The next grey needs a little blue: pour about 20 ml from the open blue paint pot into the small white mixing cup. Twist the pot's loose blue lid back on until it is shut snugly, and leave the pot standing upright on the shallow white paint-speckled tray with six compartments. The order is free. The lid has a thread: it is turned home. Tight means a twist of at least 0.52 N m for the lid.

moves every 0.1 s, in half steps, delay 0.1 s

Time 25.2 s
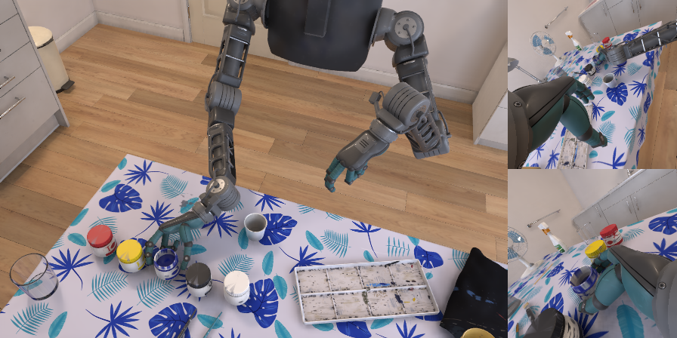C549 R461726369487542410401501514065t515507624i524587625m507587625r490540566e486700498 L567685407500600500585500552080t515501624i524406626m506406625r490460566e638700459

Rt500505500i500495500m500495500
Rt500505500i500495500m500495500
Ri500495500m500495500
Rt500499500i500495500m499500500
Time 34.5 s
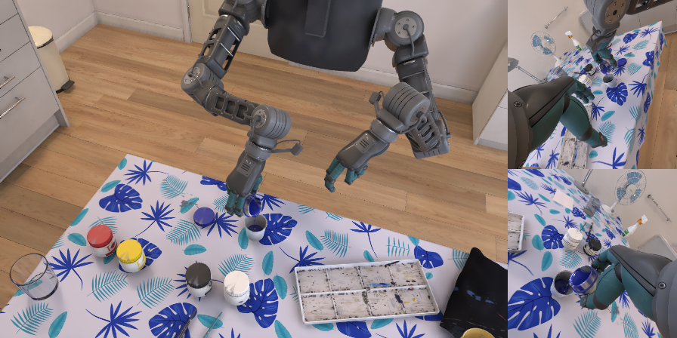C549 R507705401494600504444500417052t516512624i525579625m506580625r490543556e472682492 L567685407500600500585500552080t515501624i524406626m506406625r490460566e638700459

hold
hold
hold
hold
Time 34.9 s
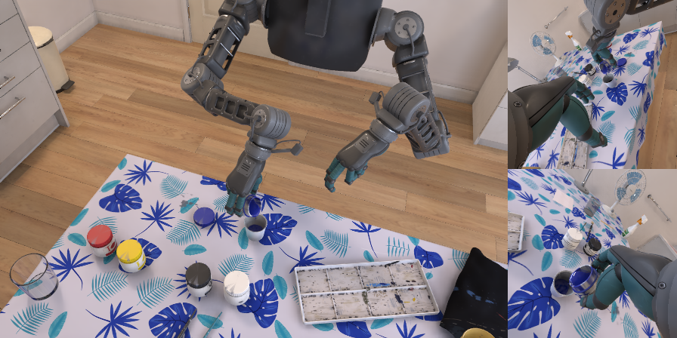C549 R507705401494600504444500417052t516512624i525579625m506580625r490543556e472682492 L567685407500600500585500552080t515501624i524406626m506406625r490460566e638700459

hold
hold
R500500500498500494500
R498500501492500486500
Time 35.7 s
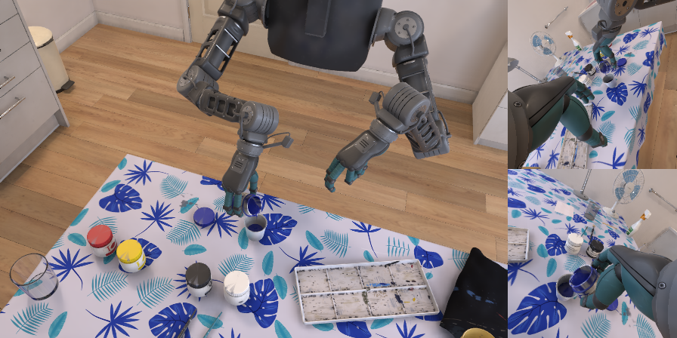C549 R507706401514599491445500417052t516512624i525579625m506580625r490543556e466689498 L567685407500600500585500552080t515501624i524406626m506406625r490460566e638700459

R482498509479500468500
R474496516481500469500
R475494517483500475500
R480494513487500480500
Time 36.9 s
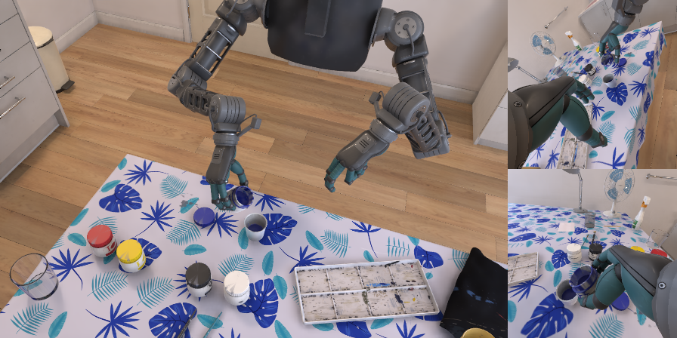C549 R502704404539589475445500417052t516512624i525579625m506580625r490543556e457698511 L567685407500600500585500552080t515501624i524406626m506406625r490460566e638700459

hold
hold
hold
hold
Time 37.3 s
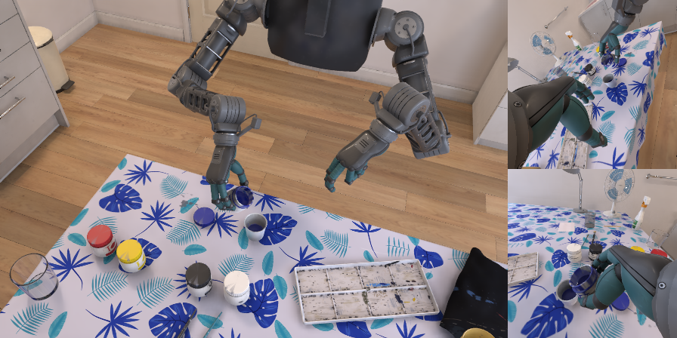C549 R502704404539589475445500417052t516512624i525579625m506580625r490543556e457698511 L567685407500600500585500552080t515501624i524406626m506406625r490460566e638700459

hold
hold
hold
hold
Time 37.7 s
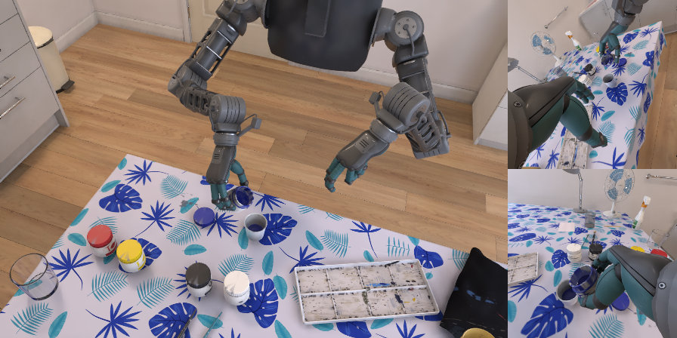C549 R502704404539589475445500417052t516512624i525579625m506580625r490543556e457698511 L567685407500600500585500552080t515501624i524406626m506406625r490460566e638700459

hold
hold
hold
hold
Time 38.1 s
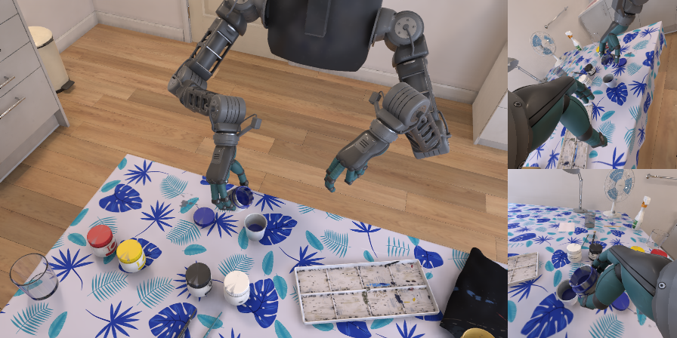C549 R502704404539589475445500417052t516512624i525579625m506580625r490543556e457698511 L567685407500600500585500552080t515501624i524406626m506406625r490460566e638700459

hold
hold
hold
hold
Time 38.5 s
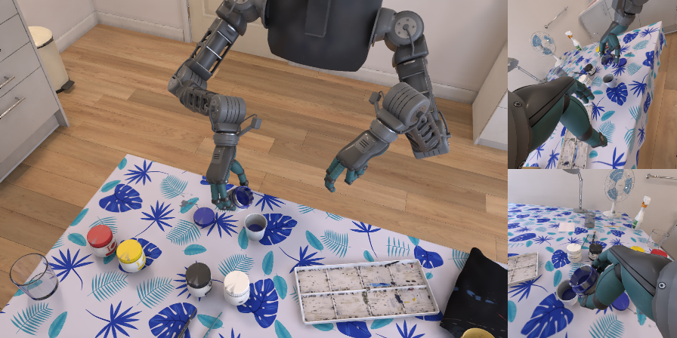C549 R502704404539589475445500417052t516512624i525579625m506580625r490543556e457698511 L567685407500600500585500552080t515501624i524406626m506406625r490460566e638700459

hold
hold
hold
hold
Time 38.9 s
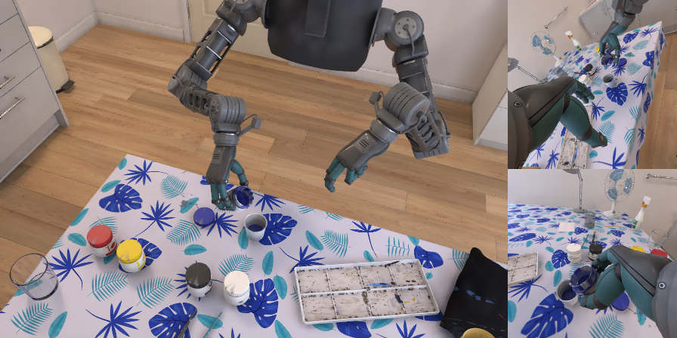C549 R502704404539589475445500417052t516512624i525579625m506580625r490543556e457698511 L567685407500600500585500552080t515501624i524406626m506406625r490460566e638700459

hold
hold
R490498510497500497500
R479498525494502492500
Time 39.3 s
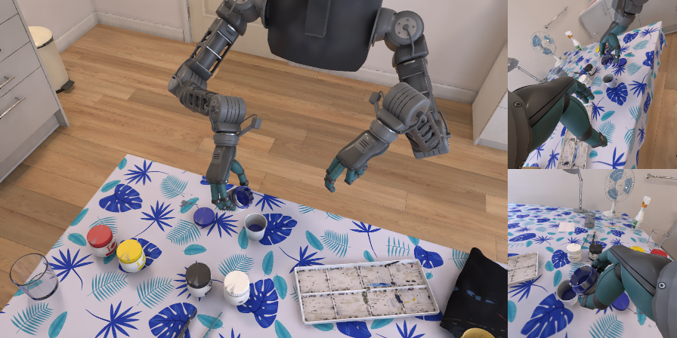C549 R502704404539589475445500417052t516512624i525579625m506580625r490543556e457698511 L567685407500600500585500552080t515501624i524406626m506406625r490460566e638700459

R461496547489502483500
R446496564485502478500
R435496575483502475500e442520613
R435498578483502475500e444512625 L497500500
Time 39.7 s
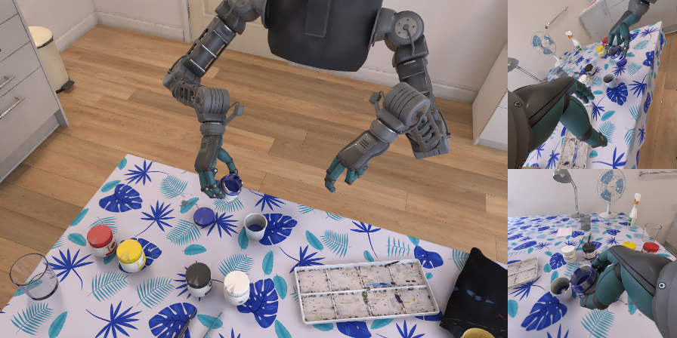C549 R492703416551579465443500418052t516512624i525579625m506580625r490543556e447703530 L567685407500600500585500552080t515501624i524406626m506406625r490460566e638700459

R436502577483502475500e451504627 L487502500
R439508574484502477500e461494627 L472504500
R438512573485502478500 L443510499
R437512571487502480500 L418512500
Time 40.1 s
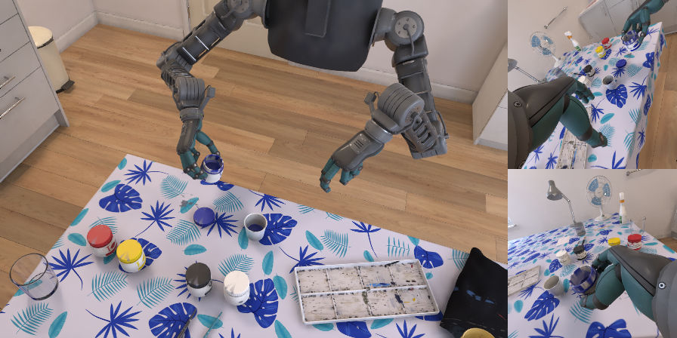C549 R481703430561566457442500418052t516512624i525579625m506580625r490543556e440703550 L563686407500600500585500552080t515501624i524406626m506406625r490460566e636700458

R437514571487502480500 L400516500
R440514572485502481500 L395516500
R444514568487500480500 L392518500
R450512563488500482500 L392518500
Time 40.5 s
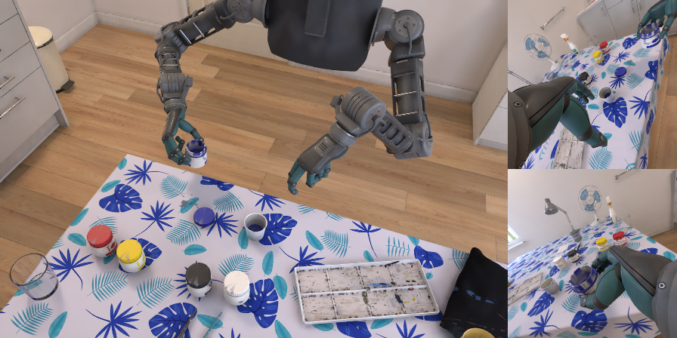C549 R468706447570550449441500419052t516512624i525579625m506580625r490543556e434692581 L540690407501600500585499552080t515501624i524406626m506406625r490460566e620698455

R459506545490502488500e484434559 L390516501
R474504528494502492500e488452536 L390516501e443470484
R487502513496500495500e494474515 L390516501e460450473
Re498490504 L393516498500502503500e463442473
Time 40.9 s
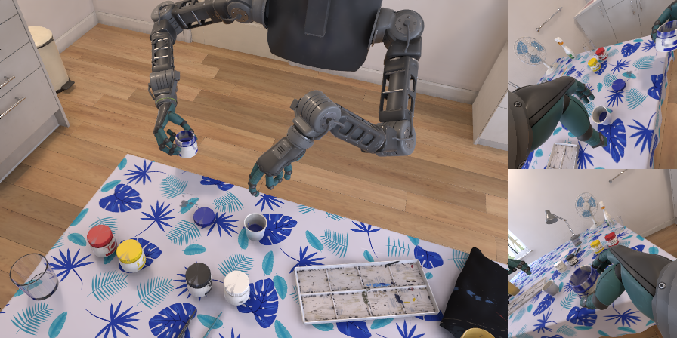C549 R461707454572543446440500420052t515512624i525579625m506580625r490543556e431681589 L517694408501600500585499553080t515501624i524406626m506406625r490460566e608691451

L395518500501502502500e443452487
L392518500
L389518502
L392520502e419462514
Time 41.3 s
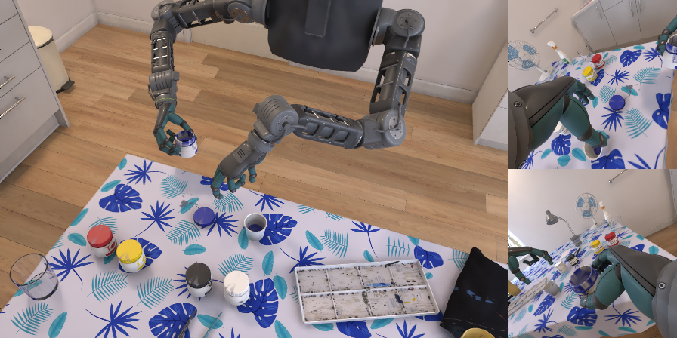C549 R461707454573542446440500420052t515512624i525579625m506580625r490543556e431681589 L494698408501600501585499552080t515501624i524406626m506406625r490460566e593682451

L407526503e439454508
L428534499e455456505
L456546499e480472501
L478552502e499486496
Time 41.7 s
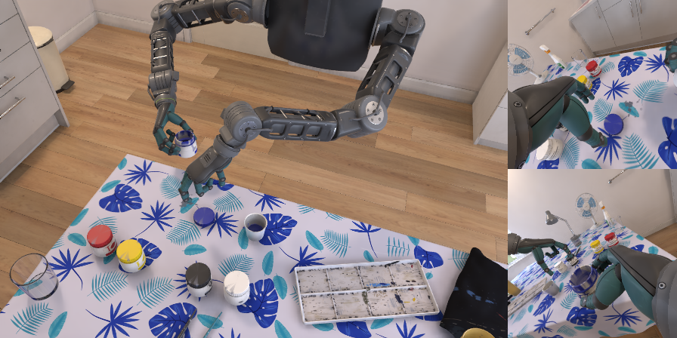C549 R461707454573542446440500420052t515512624i525579625m506580625r490543556e431681589 L479704408501600500585499552080t515501624i524406626m506406625r490460566e582674452

L494546499e509498495
L502532499e507504497
L502516499e506502498
R500500500
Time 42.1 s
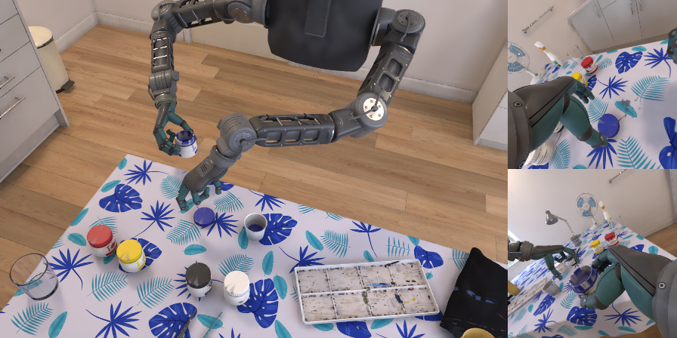C549 R461707454573542446440500420052t515512624i525579625m506580625r490543556e431681589 L478712408501600500585499552080t515501624i524406626m506406625r490460566e583674452

hold
hold
hold
hold
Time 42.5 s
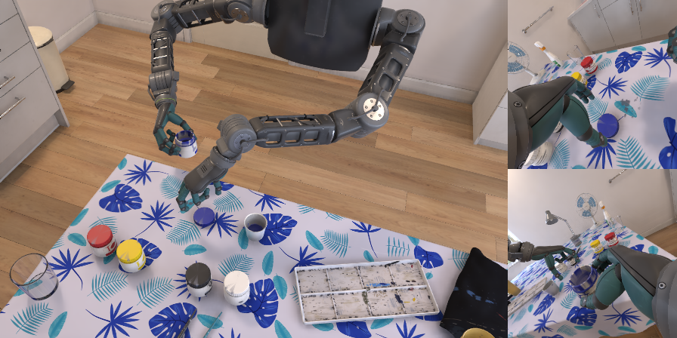C549 R461707454573543446440500420052t515512624i525579625m506580625r490543556e431681589 L478712408500600500585500552080t515501624i524406626m506406625r490460566e583673452

hold
hold
hold
L500510500t500497500m500502500
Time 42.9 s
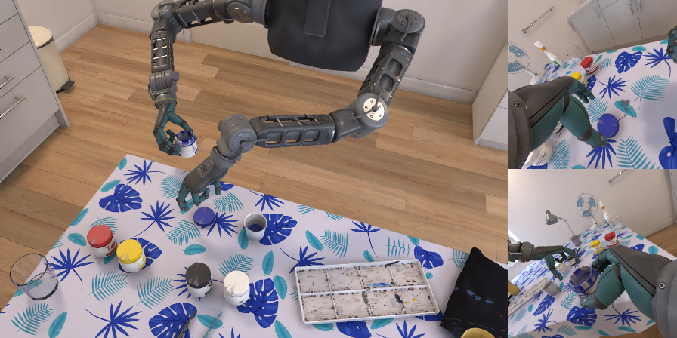C549 R461707454573543446440500420052t515512624i525579625m506580625r490543556e431681589 L478712408500600500585500552080t515501624i524406626m506406625r490460566e583673452

L500524500t500492501i500503500m500504500r500499498e504502499
L499542498500502500500t500497500i500501500m500502500r500499500e505496496
L500554497t500502500m500499500r500500501e506494495
L500556497e506496498
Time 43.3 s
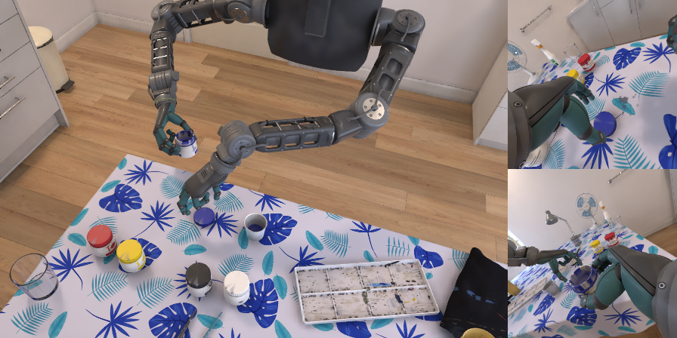C549 R461707454573542446440500420052t515512624i525579625m506580625r490543556e431681589 L478718408500600500586500552073t515496625i524407626m506408625r490459565e584673451

L502550499e502498499
L500534500e503498500
L500520500e503498500
L500510500e500498500
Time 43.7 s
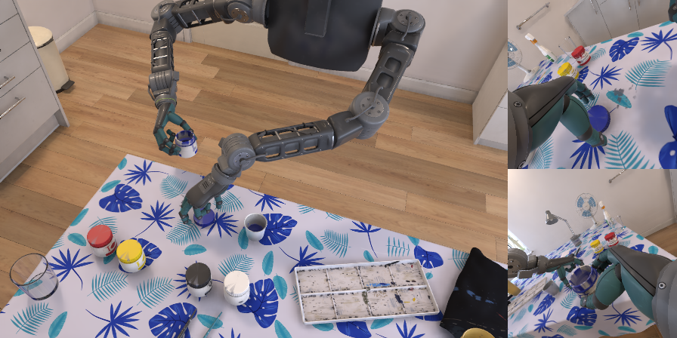C549 R461707454573543446440500420052t515512624i525579625m506580625r490543556e431681589 L478727407500600500585500552078t515500625i524407626m506407625r490460566e584673451

hold
hold
hold
hold
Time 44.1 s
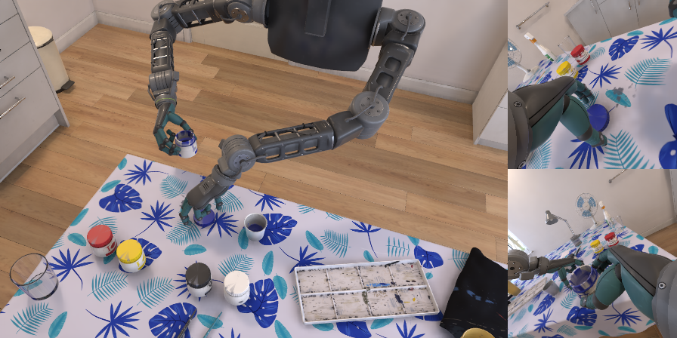C549 R461707454573543446440500420052t515512624i525579625m506580625r490543556e431681589 L478727407500600500585500552078t515500625i524407626m506407625r490460566e584672451

hold
Lt500498500m500501500
L500506500t501484501i499507501m500508500r500500498
L500510500t500498500i500501500m500502500r500500499e500492497
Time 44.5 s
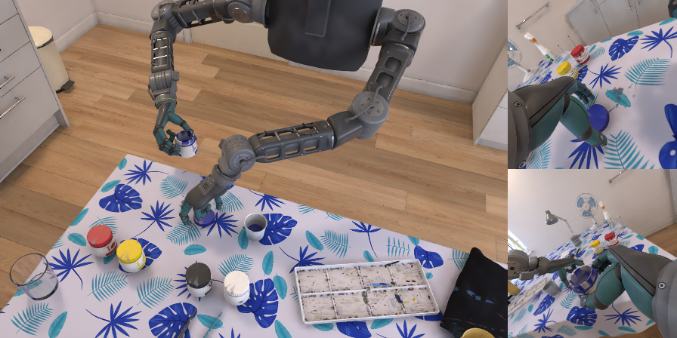C549 R461707454573543446440500420052t515512624i525579625m506580625r490543556e431681589 L478728407500600500585500552073t515496625i524408626m506409625r490460566e584673451

L500512500t501482499i499509500m500510499r500500498e500490497
L500508497t499505499i500499499m500499500r500500501e499492498
L500510500t500494500i500502500m500504500r499500500
L498510501t499510500i501497500m500496501r500500501
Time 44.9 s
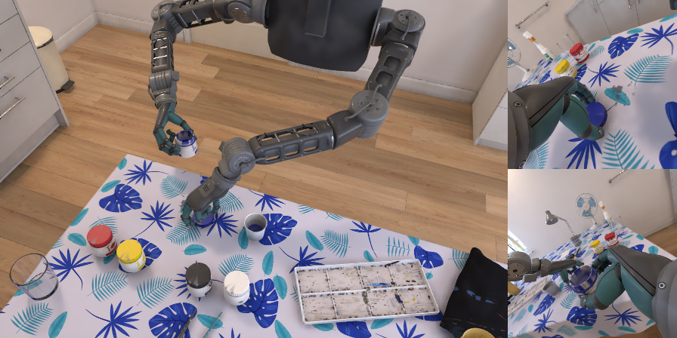C549 R461707454573542446440500420052t515512624i525579625m506580625r490543556e431681589 L478729407500600500585500552061t515489625i523412626m506413625r490460565e584671451

L500500500t500509499
L503500500t500510499m500497500
Lt500505500m500497500
Lt500501500
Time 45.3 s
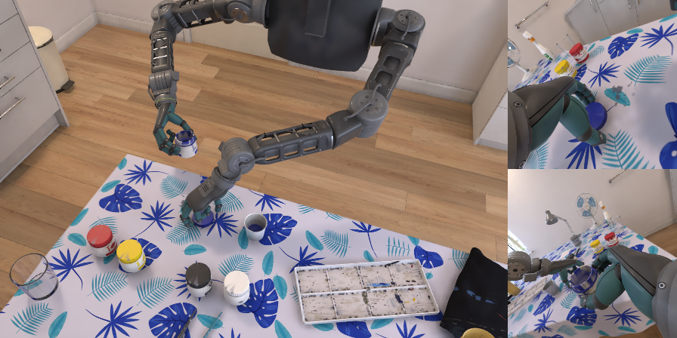C549 R462707454573543446440500420052t515512624i525579625m506580625r490543556e431681589 L478729407500600500585500552072t515498624i524411626m506411625r490460566e584671451

Lt500498501
Lt500498500
hold
L501500502t500497500i500503500m500505500
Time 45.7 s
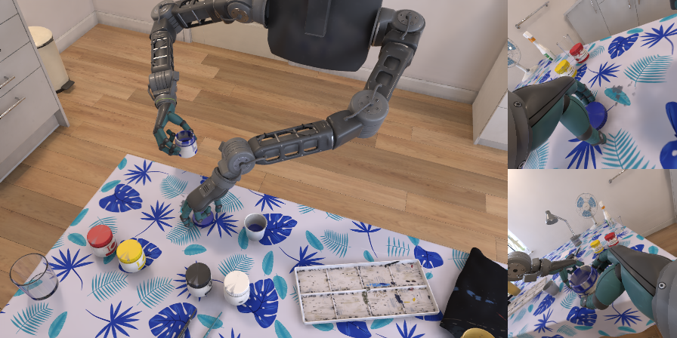C549 R461707454573543446440500420052t515512624i525579625m506580625r490543556e431681589 L478729407500600500585500552071t515496625i524411626m506410625r490460566e584671451

Lt500496500
Lt500496500m500505500
Lt500496500i500503500m500505500
Lt500496500m500505500
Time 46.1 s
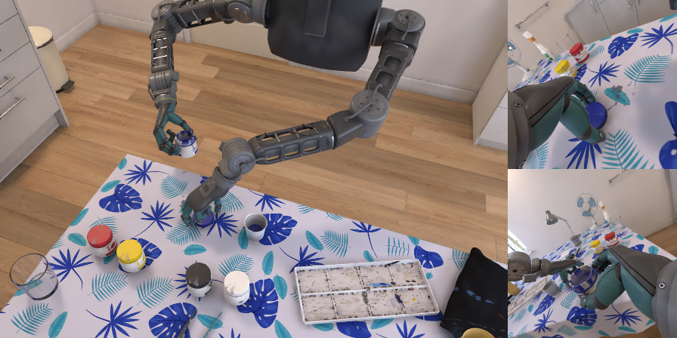C549 R461707454573543446440500420052t515512624i525579625m506580625r490543556e431681589 L479729407500600500585500552063t515493625i524413626m506415625r490460566e584671451

Lt500496500i500503500m500505500
Lt500496500i500503500m500505500
Lt500501500i500504500m500502500
Li500504500m501500500
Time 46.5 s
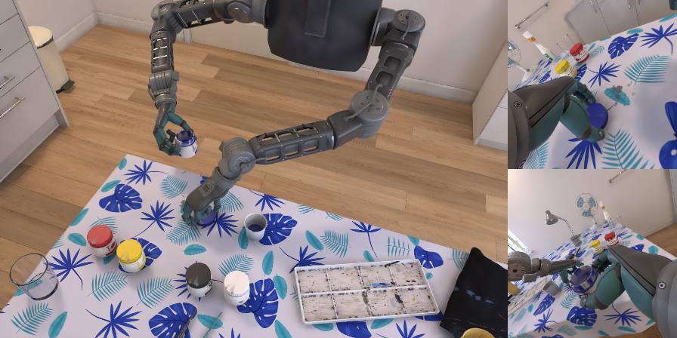C549 R461707454573543446440500420052t515512624i525579625m506580625r490543556e431681589 L478729407500600500585500552056t515490625i524417626m506420626r490460566e584671451

Li500504500
Li500505500
Li500506500
Li500506500
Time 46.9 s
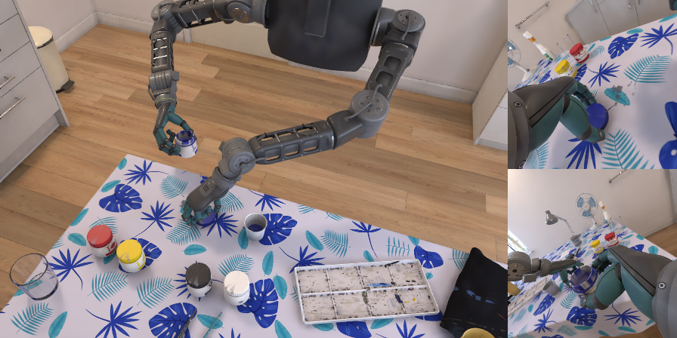C549 R461707454573543446440500420052t515512624i525579625m506580625r490543556e431681589 L478729407500600500585500552056t515491625i524422626m507419626r490460566e584671451

Lt500494499i499503499m499503499
Lt501475497i499510498m499512497r500500498
Lt503459491i498518496m499519495r500500497
Lt504455487i498523494m499521493
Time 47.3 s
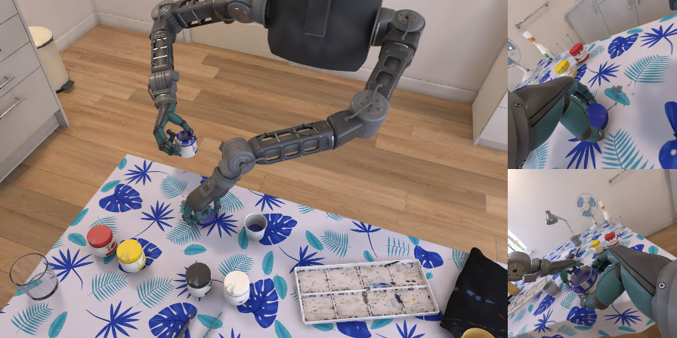C549 R461707454573543446440500420052t515512624i525579625m506580625r490543556e431681589 L478729407500600500585500552051t515488624i524423625m506422625r490460564e584671451

Lr500500497
Lt505455485i497526493m500524492r500500497
L500498500
L500488500r500500497
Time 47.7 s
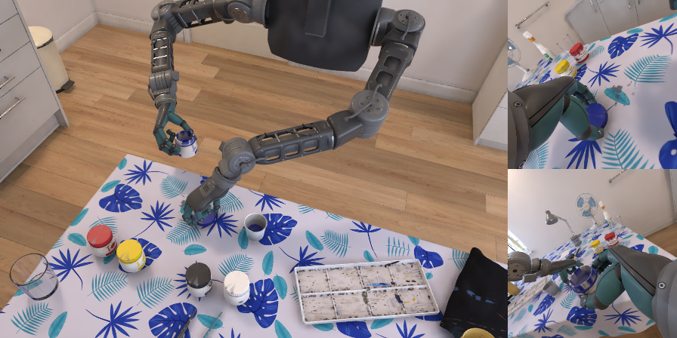C549 R461707454573543446440500420052t515512624i525579625m506580625r490543556e431681589 L479729407500600500585500552049t515487624i524424625m507422625r490460560e584671451

L500472500
L500448500r500499497
L502430499
L502420499
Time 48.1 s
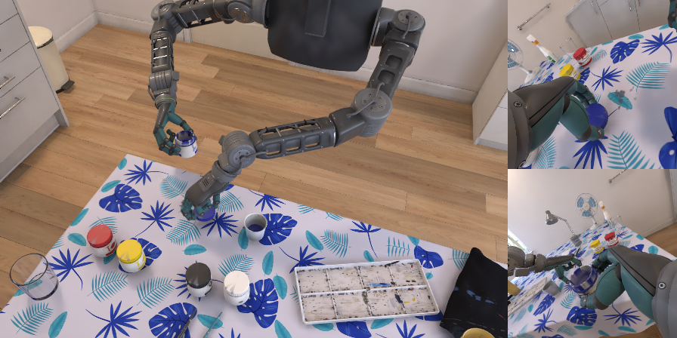C549 R461707454573542446440500420052t515512624i525579625m506580625r490543556e431681589 L479720407500600500585500552049t515487624i525424625m507422625r490459557e585667449

L504420499500494500500r499499499
L512430506500482500500e517458486
R502500499 L523444512500468500500
R510500497 L533460519500454500500r500499499
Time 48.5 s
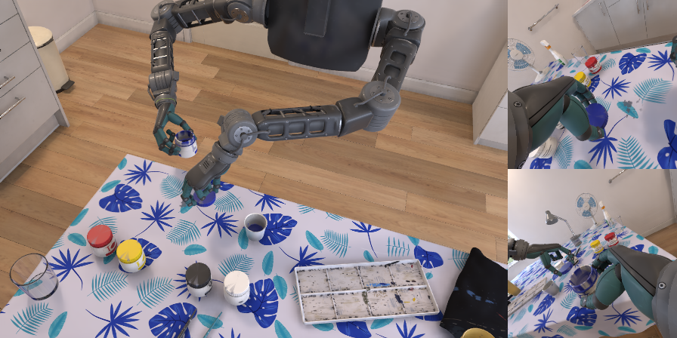C549 R461707454573543446440500420052t515512624i525579625m506580625r490543556e431681589 L481705408500600500578500562049t515487624i525424625m507422625r489458556e589659446

R521500494 L539472523500444500500
R541500487 L543478525500440500500
R562500481 L544478523500438500500
R572500475 L546478522500436500500
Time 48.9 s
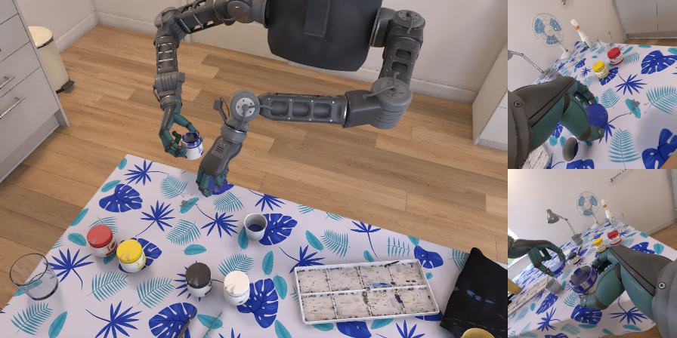C549 R469707451573543446440500420052t515512624i525578625m506580625r490543556e436692587 L490700413499600500546500589049t515487624i525424625m507422625r490457556e593656444

R577500474 L544478523500436500500e496480501
R577500474 L544478526502438499500e491478502
R580500475 L544478526502438499500
R580500475 L544478526502436499500
